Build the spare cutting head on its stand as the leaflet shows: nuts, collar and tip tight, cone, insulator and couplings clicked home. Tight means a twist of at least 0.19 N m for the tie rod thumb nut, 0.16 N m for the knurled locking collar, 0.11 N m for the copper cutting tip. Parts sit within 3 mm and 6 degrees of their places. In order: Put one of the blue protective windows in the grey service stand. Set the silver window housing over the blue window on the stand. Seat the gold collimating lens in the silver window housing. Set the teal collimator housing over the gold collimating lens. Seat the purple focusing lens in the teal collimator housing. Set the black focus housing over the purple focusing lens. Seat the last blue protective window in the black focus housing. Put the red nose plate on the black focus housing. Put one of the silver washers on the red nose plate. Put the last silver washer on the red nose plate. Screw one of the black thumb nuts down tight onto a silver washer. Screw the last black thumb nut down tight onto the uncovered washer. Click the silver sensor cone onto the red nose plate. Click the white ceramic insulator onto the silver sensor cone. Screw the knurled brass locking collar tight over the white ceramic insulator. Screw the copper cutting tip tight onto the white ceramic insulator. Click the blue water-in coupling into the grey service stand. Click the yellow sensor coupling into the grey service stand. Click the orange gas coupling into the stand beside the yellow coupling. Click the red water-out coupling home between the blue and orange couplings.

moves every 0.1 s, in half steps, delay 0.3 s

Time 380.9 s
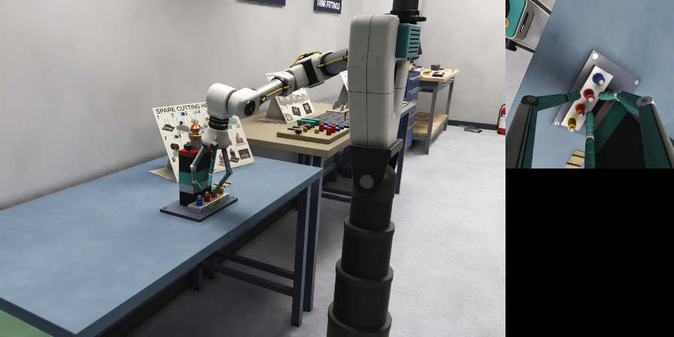C517 R468616583485599508414483548043t500472699i524514699m476514700e550527632

R594458475491500484500
R586468476494500485500
R570474481494500487500
R555482485496500491500
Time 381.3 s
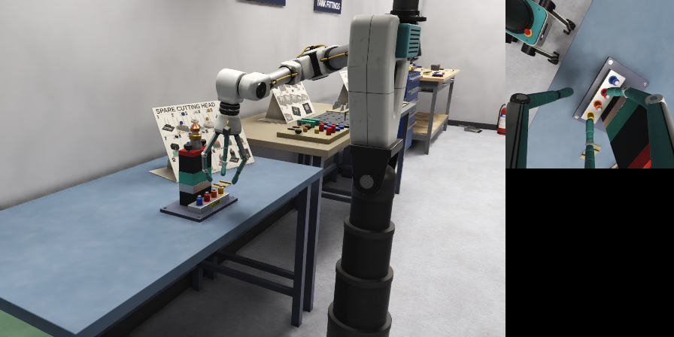C517 R481606579492600504413491549069t500459699i535520699m465521699e555522636

R535488489
hold
hold
hold
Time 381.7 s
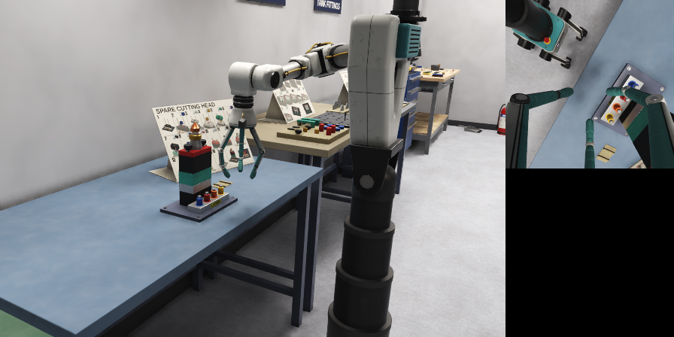C517 R494602576498600501413498549069t500459699i535521699m464521699e560520639

hold
hold
hold
hold
